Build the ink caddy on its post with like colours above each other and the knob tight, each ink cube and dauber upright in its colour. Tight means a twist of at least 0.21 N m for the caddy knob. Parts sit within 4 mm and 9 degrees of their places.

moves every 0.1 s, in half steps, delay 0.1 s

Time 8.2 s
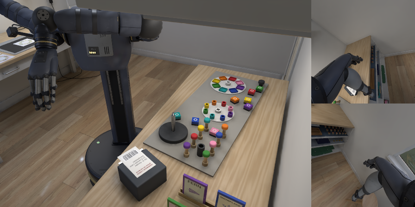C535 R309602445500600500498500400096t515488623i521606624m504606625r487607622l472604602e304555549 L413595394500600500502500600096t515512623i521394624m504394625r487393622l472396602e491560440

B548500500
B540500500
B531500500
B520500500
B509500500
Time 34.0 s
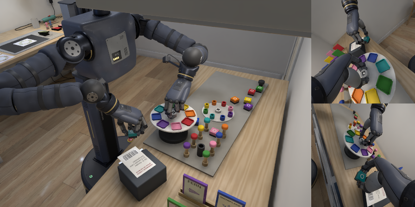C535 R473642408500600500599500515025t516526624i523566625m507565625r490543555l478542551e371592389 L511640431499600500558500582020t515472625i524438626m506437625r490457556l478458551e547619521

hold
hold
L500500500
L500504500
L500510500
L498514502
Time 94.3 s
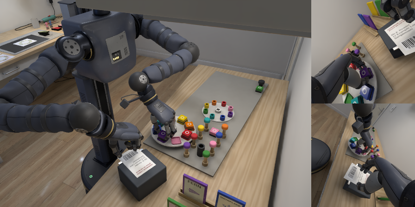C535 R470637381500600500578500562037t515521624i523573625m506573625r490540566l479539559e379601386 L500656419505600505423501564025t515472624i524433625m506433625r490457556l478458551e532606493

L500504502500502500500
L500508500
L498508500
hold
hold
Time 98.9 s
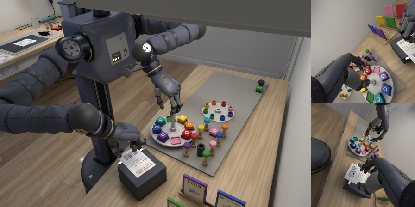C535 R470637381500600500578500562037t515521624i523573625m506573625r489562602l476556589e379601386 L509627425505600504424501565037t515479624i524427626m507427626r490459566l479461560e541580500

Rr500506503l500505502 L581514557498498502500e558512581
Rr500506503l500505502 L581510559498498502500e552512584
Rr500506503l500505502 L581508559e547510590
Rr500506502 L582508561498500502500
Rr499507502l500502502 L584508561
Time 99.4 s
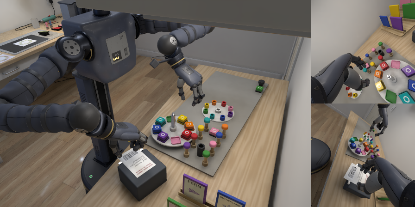C535 R470637381500600500578500562037t515521624i523573625m506573625r489571607l476564593e379602386 L530630441503600503423501564037t515479624i524427626m507427626r490459566l479461560e555583524

Rr499507502l500501502 L586508560498500502500
R505498505500498500500l500501502 L586512562
R512498509r500504502l500502502 L586512562498500502500
R526498515500498500500 L585512558
R539498520500496500500r500502502l500502502 L583512557498498500500
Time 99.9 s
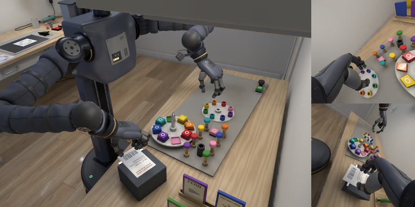C535 R473637383500600500578500563037t515521624i523573625m506573625r488579610l476566596e382604385 L553633457501600501423500564037t515479624i524427626m507427626r490459566l479461560e560587549

R556496528r500502502l500502502 L584510554
R570494535500496500500r500502502e573530487 L585510556
R581496541500494500500r500502502l500502501 L583512559498500502500
R588498543500492500500r500503501l500502501 L583514559
R588500545500492500500r500503501l500502501 L585518556
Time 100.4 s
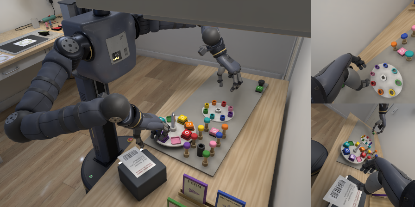C535 R492636392500600501574500567037t515521624i523573625m506573625r488583613l476570598e403612382 L576636472500600500423500564037t515479624i524427626m507427626r490459566l479461560e558590569

R588498543500492500500r500503501l500502501 L584518554500498500500e488502548
R584496544500492500500l500502501 L582520553e489500542
R584496544500494498500r500502501l500502501 L578520554e490504535
R584496544498494498500r500502501 L580522555e490508529
R586494546498492498500r500502501l500501501 L585522556e491506525
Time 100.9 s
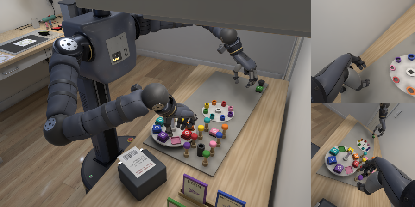C535 R515635404499600500569500572037t515521624i523573625m506573625r488587614l476572600e428616384 L598641486500600500422500563037t515479624i524427626m507427626r490459566l479461560e556591579

R586494546500492498500r500502501l500501501 L585522558500498500500e493506516
R586498546500492500500r500502501l500501501 L583522559e495506513
R586500546500494500500r500502501l500502501 L579520560500498498500
R583506551500494500500r500502501l500502501 L575520557
R580508553500492498500r500502501l500502501 L562524547
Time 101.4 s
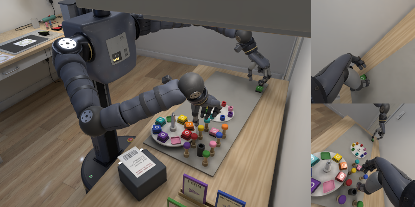C535 R538635416499600500564500577037t515521624i523573625m506573625r488590616l476575601e452614393 L620647501500600500422500562037t515479624i524427626m507427626r490459566l479461560e554593582

R571520558500492498500r500502501l500502501 L545536535
R554534549500494498500r500502501l500502501e545500537 L527542518
R537544537r500502501l500502501 L512544508
R519548520500498498500r500502501l500502501 L502542502
R507546511r500502501l500502501 L500536498
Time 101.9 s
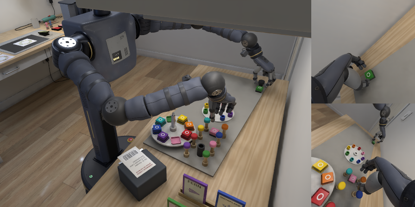C535 R552644428499600500560501580037t515521624i523573625m506573625r487593618l476578603e464615402 L627658506500600500422500562037t515479624i524427626m507427626r490459566l479461560e555597580

R503534503r500502501l500502501 L502526498
R500520500r500502501l500502501 L500520498
R500508500r500503501l500503501 L500510498
hold
Rr500503500l499503500
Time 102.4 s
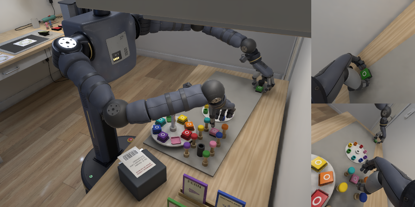C535 R552649428500600500560500580037t515521624i523573625m506573625r487599619l475583605e463617403 L627663506500600500422500562037t515479624i524427626m507427626r490459566l479461560e555599579

Rr500503500l499503500 L500500500
Lt500496500i500506500m500505500
R500504500r500502500 Lt500495500m500506500
R500508502r500502500l500502500 Lt500495500i500507500m500506500
R501516504 Lt500496500i500507500m500506500
R503522503r500502501 Lt500501500i500502500m500506500
R502526502l500501500 Lt501495499i499504499m500502499
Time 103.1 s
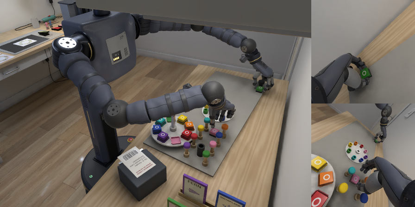C535 R552652429500600500560500580037t514521624i523573625m506573625r487602619l474586605e463619404 L627663506500600500422500562027t515476625i524434626m507434626r490459566l479461560e555599579

R500526502r500502500 Lt501486497i499506498m499504498r500500498l500500498
R498526502r500503500 Lt502478494i498509497m499507496r500500497
R498526502r500503500l500501501 Lt502478494i499510497m499508496l501500497
R500526502r500503500 Lt502478494i498512497m500510496r500500497
R500526500r500503500l500502500 Lr500500497l501499497
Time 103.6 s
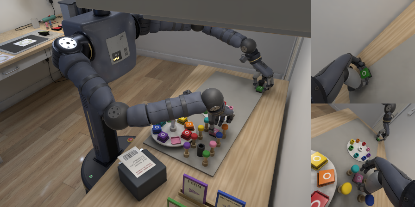C535 R552659429500600500560500580037t514521624i523573625m506573625r487606620l474588605e463622405 L627663506500600500422500562025t515474624i524435626m506434625r490459563l479461557e555599579

R500520498r500503500l500503500
R500512498r500503500 Lr500500497l500500498
R500506500r500503500l500502500 Ll500500498
R500502500r500503500l499503500
Rr500503499 Lr500499498l500499498
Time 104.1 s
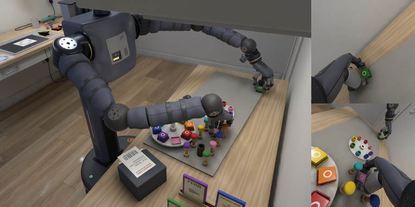C535 R552663429500600500560500580037t514521624i523573625m506573625r487611620l474591605e463623406 L627663506500600500422500562025t514474624i523435626m507434625r490460559l479460553e555599579

Rl499503500
Rt501506501i498496501m498496501l500503499
Rt501509501i499496501l500503499 Lr500499498l500499499
Rt501510500m498496501l500503499
Rt501512499i500496500m499495500
Rt502516497i500496500m499495500l499502500
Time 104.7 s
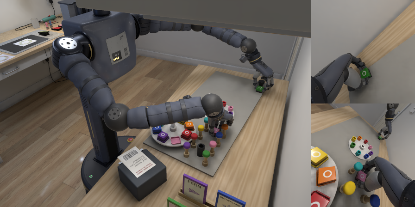C535 R553663429500600500560500580027t515528625i522570626m504570626r487614619l473598604e463623406 L627663506500600500422500562025t514474624i523435626m507434625r490458556l478459551e555599579

Rt501516496m499494499
Rt500516496i500496500l499502499
Rt499517496l500503499
Rt499516496
Ri500494499m500492498
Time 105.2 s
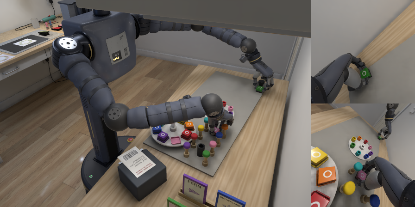C535 R553662429500600500560500580025t516531625i523572628m502571627r487614619l472602603e463623406 L627663506500600500422500562025t514474624i523435626m507434625r490458556l478459551e555599579

hold
hold
R500494500 L500492498
R500484500 L500484498
R500468498 L500468498
R498458500 L496454499
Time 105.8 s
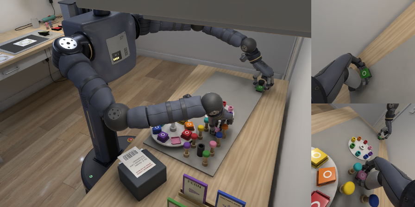C535 R552660429500600500560500580025t515531625i523572627m502571628r487614619l472602603e463622405 L627661506500600500422500562025t514474624i523435626m507434625r490458556l478459551e555598580

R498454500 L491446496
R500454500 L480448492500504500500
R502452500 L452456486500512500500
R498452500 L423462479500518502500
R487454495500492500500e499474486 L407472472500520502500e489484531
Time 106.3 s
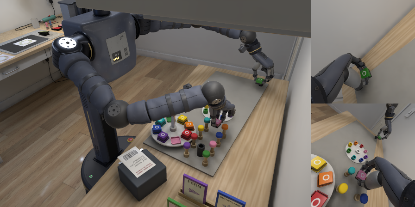C535 R553648429500600500560500580025t515531625i523572627m502571628r487614619l472602603e464617403 L619648503501600500425500566025t514474624i523435626m507434625r490458556l478459551e553594585

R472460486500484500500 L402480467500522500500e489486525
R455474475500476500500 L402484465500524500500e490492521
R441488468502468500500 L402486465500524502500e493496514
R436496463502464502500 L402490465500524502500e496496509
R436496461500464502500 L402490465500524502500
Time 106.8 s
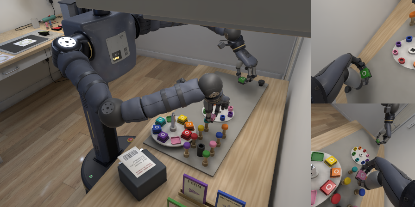C535 R542641423501600500543500590025t515531625i523572627m502571628r487614619l472602603e458614397 L594643495501600500440500580020t515472624i523437626m507436625r490458556l478459551e551591590

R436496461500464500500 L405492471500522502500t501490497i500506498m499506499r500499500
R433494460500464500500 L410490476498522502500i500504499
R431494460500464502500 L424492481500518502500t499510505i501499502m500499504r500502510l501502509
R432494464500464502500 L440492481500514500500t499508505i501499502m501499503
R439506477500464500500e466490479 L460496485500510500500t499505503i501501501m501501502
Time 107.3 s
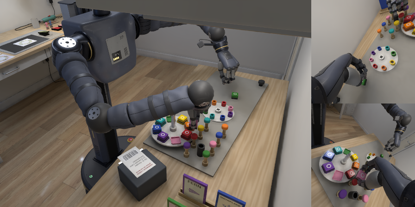C535 R524639413500600500511500599025t515531625i523572627m502571628r487614619l472602603e450614392 L571640488500600500456500590000t516460622i523445625m506444624r490459561l479460556e551591590

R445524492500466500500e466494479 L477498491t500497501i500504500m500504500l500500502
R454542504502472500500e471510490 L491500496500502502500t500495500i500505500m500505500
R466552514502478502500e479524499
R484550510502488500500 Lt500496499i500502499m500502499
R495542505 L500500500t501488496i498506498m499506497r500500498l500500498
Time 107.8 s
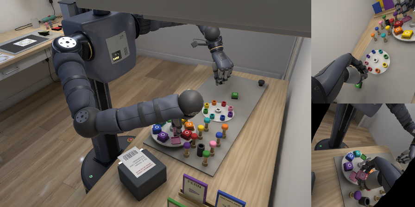C535 R512649413501600501485499599025t515531625i523572627m502571628r487614619l472602603e443616389 L566640486500600501460500592000t515459625i524449626m506449625r490460566l479461560e551592589

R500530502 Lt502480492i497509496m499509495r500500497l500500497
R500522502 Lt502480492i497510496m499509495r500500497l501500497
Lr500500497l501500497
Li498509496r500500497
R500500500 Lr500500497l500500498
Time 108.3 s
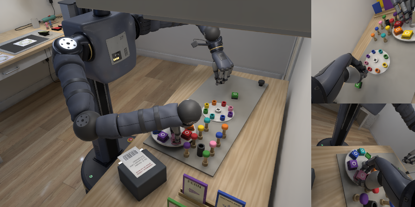C535 R512655413501600502485499599025t515531625i523572627m502571628r487614619l472602603e443618390 L566640486500600500460500592000t515456624i523450625m506450624r490460561l479461556e551592589

Lr500500497l500500498
Lt502484492m500508496
R500500502 L502502500500502500500t502493497i500501499m500500499r500499500l501500500
R501500504498502500500 L508502500500506500500t501513500i503483502m501485501r500500502l500500502
R501500504 L513506503500512500500t500525501i502474501m501475501r500499505l500500505
L520508508498516500500t499526502i500482500m500480501
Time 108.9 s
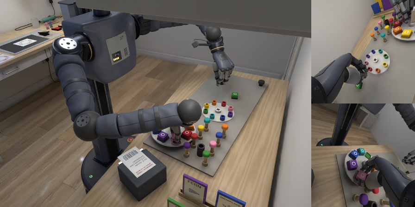C535 R512655414501600501486499599025t515531625i523572627m502571628r487614619l472602603e443619390 L568641486500600501464499593014t516466624i525436627m507437625r490460561l479461556e551592589

R498504502 L528510508498520500500t499517501i498488499m500486500r500500504l500500503e497496507
R498506502 L535510508500526498500l500500502
R500506498 L537512510500530500500m500497500
R501506496 L538512512500532500500r500500501
L538510514500534500500
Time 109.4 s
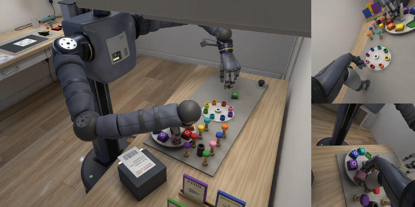C535 R512656414501600501486499599025t515532625i523572627m502571628r487614619l472602603e442619390 L577644489500600500487500599044t515483625i523424626m507423625r491460566l479461560e552592589

L538510514500534500500
L540512513500534500500
L540514515500534498500
L540516513500532498500
L537520510500530500500
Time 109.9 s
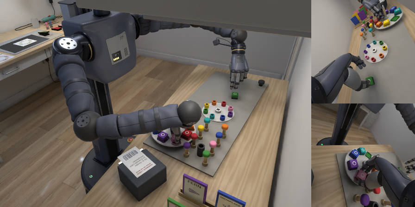C535 R512656414501600501486499599025t515532625i523573627m502571628r487614619l472602603e442619390 L587647493500600500518500598044t515483625i523424626m507423625r491460566l479461560e554596583

L526532504500522500500
L516544500502514500500
R498500500 L508546500
L503538497e502508491
L502534498500500498500e499506496
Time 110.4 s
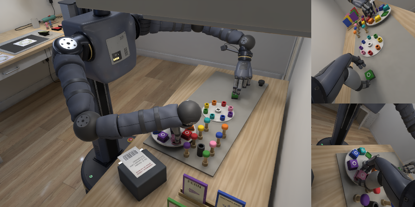C535 R512656414501600501486499599025t515532625i523573627m501571628r487614619l472602603e442619390 L592657493499600500530500596044t515483625i523424626m507423625r491460566l479461560e555600577

L500530500
L498528500
L498520500
L500510500
hold
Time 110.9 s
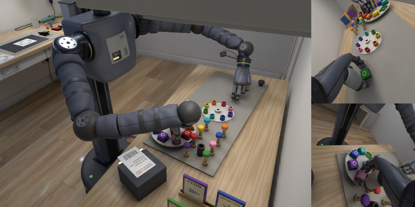C535 R512656414501600501486499599025t515532625i523573627m501571628r487614619l472602603e442619390 L592663493500600500530500595044t515483625i523424626m507423625r491460566l479461560e555602577

hold
hold
Rt497491499i500507500m500506500l499504498
Rt498491499i500508500
Rt499491499i500508500l499504498
Rt499490499i500506499m501505499l499503498
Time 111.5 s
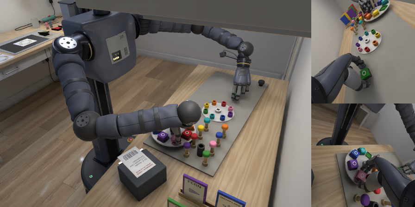C535 R512656414501600501486499599039t513524624i523580627m501577628r487614619l471606601e442619390 L592663493500600500530500595044t515483625i523424626m507423625r491460566l479461560e555602577

Rt499495500i499503499m501504499
Rt499499500i499502499m502503499
Ri499500499m501501498
Rm501500499
Ri499499499
Rt499501500
hold
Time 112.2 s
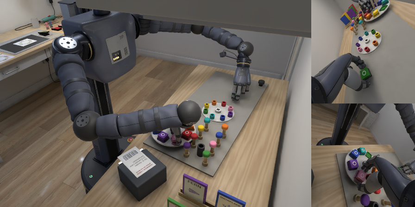C535 R512656414501600501486499599045t512521624i521582625m504580626r487614619l471607600e442619390 L592663493500600500530500595044t515483625i523424626m507423625r491460566l479461560e555602577

Rt500501500
Lt500495500i500505500m500504500
R502494500 Lt500494500i500506500m500505500
R502486500 Lt500494500i500506500m500505500
R500474498 Lt500495500i500506500m500505500
R497464497500502500500 Lt500495500i500506500m500505500
R501454494500504500500 Lt500495500i500506500m500505500
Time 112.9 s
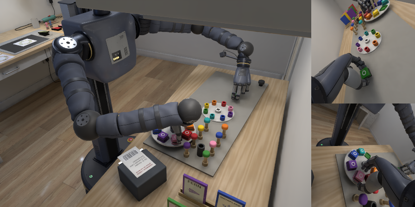C535 R512652413501600501486499599044t512522624i521582625m504580626r487614619l471607600e443617390 L592663493500600500530500595030t515476625i524432626m507430625r491460566l479461560e555602577

R504452491500506500500 Lt500500499i500501500m500505500
R509460486500514502500 Lt501497499i500503499m500501500
R512472481500522502500 Lt501489497i499506498m500503498r500500499l500500499
R514478478498522502500 Lt502480495i499509497m499506497r500500497l500500497
R510484481498516500500 Lt502477494i499511497m499509497
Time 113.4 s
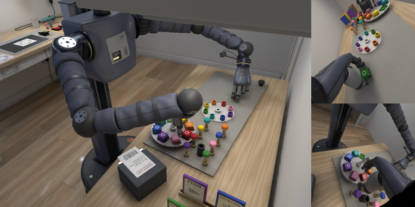C535 R514642410500600501498499600044t512522624i521582625m504580626r487614619l471607600e443613388 L592663493500600500530500595026t515475624i524434626m507433625r491460565l479461559e555602577

R508490488500510500500 Lr500500497l501500497
R505494493500508500500 Lm500509497r500500497l501499498
R502496498 Ll501500498
Lr499500497l500500498
hold
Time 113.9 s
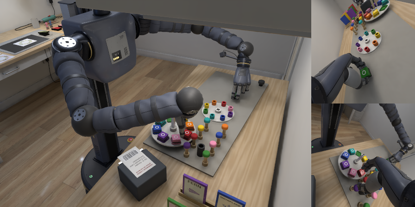C535 R516640407500600500506500600044t512522624i521582625m504580626r487614619l471607600e443612388 L592663493500600500530500595025t515473624i524434626m507433625r490460560l480460555e555602577

Lr500499497l500500498
Rt503498500i503497500m503495499r500475504l501483507 L500498500
R502500498500502500500i503496500r502435484l506448501 L498492498r500499498l500499498
R507500496500506500500i502496500m502495500r503431449l509434474 L498482498
R513498495500510500500i500495500r502458445l506454450 L500466500
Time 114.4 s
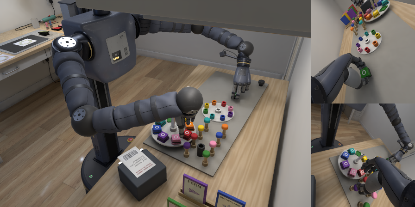C535 R516640407500600500508500600042t515520624i524578625m506575625r489549601l477553602e443612388 L591662493500600500530500595025t515473624i524434626m507433625r490459557l479460552e555602577

R517498494500514500500t500498500i500499500m499500500 L500454500i498512497r500499499l500499499
R519498496500516500500t500505499i500497500m500497499 L488446494500498500500
R522498497500516500500t500501500m500498500l500501496 L473446488
R521498495500516500500t501509499i500494499m500495499r500500498l501500497 L447456475500494500500r499499499e498476517
R519498494500516500500t500498501i500499500m500501501r500500499l501500499 L424476466500490502500
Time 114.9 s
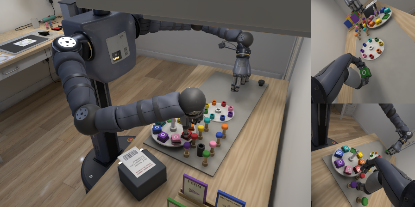C535 R522640406500600500522500598035t515523624i524573625m506572625r490540566l479539560e446611389 L586649490501600500527500596025t515473624i524434626m507433625r490458556l478459551e555597580

R519498494500516498500m500502500 L411490461500488502500
R519496494500516498500r500500501l500500501 L407494462500488500500
R519498494500516500500m500501500 L405494462498488500500
R519498496500516500500e504490501 L407492460498488500500
R521498495500516500500 L407490460500488500500
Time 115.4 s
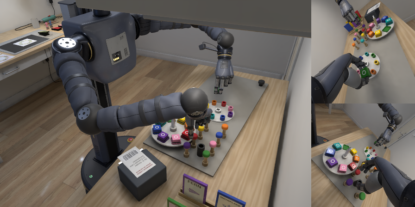C535 R527639404500600501536500593038t515520625i524573625m506574625r490540566l479539560e447611389 L561647480500600500517500599025t515473624i524434626m507433625r490457556l478459551e554594581

R521498495500516500500 L403488463500488502500
R519500494500516500500 L401492463500488502500
R521500493498516498500 L405494460498486500500
R519506496498516498500 L406494456500486500500e517494441
R518512496500514500500 L404492450500488502500e517496422
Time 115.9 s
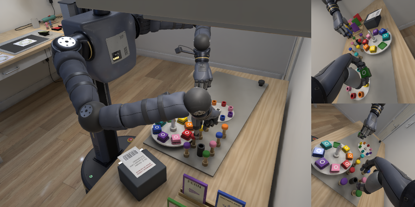C535 R533639403500600500549500587039t515520625i524574625m506574625r490540566l479539560e449610390 L536645470500600500505500600025t515473624i524434626m507433625r490457556l478459551e558593571

R514524497500510500500 L407492443500488502500
R508530500 L414498440500488500500
R500532502 L425504433500488500500
R498522500 L435508431498488500500
L450522442498490500500t504479494i498512496
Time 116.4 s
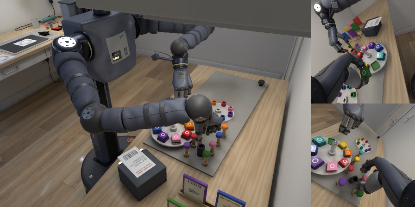C535 R534646402500600500553500585039t515520625i524574625m506574625r490540566l479539560e449613391 L514645453500600500494500600025t515473624i524434626m507433625r490457556l478459551e559597544

L466534461e488520441
L483538481500498500500
R500500502 L493534497
L498528502
L500522500
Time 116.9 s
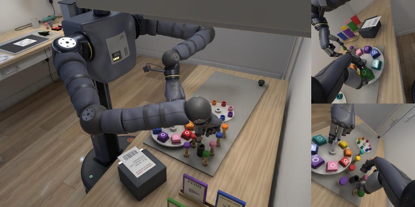C535 R534647402500600500553500585039t515520625i524574625m506574625r490540566l479539560e448613391 L509654448500600500492500600025t516474624i524434626m507434625r490457556l478459551e557602536

L500512498
hold
hold
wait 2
R500504500 L500502502500498498500t502479494
R498508500 L503504503
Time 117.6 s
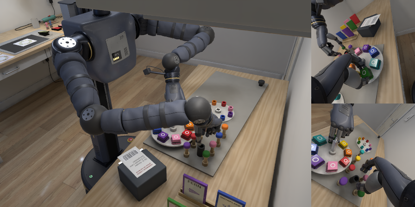C535 R534647402500600500553500585039t515520625i524574625m506574625r490540566l479539560e448614391 L509655448500600500491500600025t516474624i524434626m507434625r490457556l478459551e557603536

R498516500 L503504503500498500500
R498524500 L504504501
R500530500 L502502502
R500532500
R500532500
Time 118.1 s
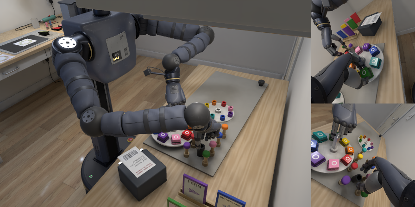C535 R534653402500600500553500585039t515520625i524574625m506574625r490540566l479539560e448616392 L510656448500600500490500600025t515474624i524434626m507434625r490457556l478459551e557604537

R498530500
R500522500
R500512500
R500506500
hold
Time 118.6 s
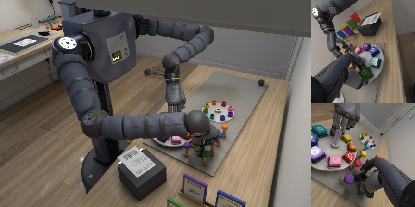C535 R534658402500600500553500585039t515520625i524574625m506574625r490540566l479539560e447619393 L510656448500600500490500600025t515474624i524434626m507434625r490457556l478459551e557604537

hold
hold
Rt500506500i500495500m500495500 L500500498502498500500
L500500498502496500500
Rt500506500i500495500m500495500
Rt500505500i500495500m500495500
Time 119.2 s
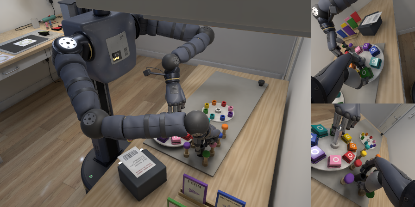C535 R534658402500600500553500585028t515526625i524569625m506569625r490540566l479539560e447619393 L510656448501600501488499599025t515474624i524434626m507434625r490457556l478459551e557604536

Rt500505500i500495500m500495500
Rt500505500i500495500m500495500 L500504500
Rt500500499i500499500m500495500 L500506500t501479494m499509496
Rt500505498i500498499m500498499 L500506500
Rt501513496i499495498m500496498r500500498l500500498 L500504500
